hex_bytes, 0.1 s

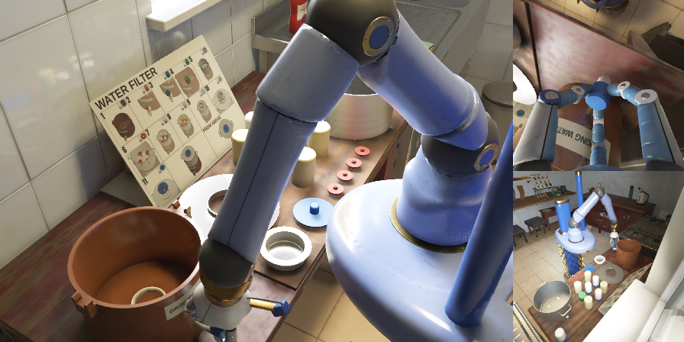R -70 724 505, -11 95 29, -64 16 -75, 30, tips 0 -22 147, 20 12 146, -20 12 146. Base. Camera 805, -1 62 79, 100 1 0

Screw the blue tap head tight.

800800800800800800C6F80074D8458D786585872B88D868800800800
